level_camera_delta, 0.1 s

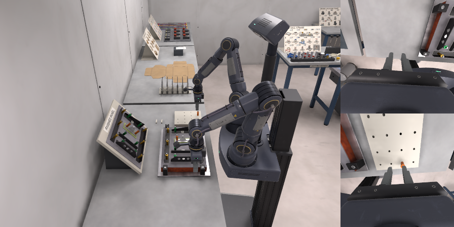R 167 1011 1657, 0 100 -1, 2 1 100, 28. L 93 892 920, 0 100 0, 2 0 100, 22. Base. Camera 1966, -2 54 84, 100 3 0

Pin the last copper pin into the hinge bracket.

R509512520500500500500 L500500500 B500500500
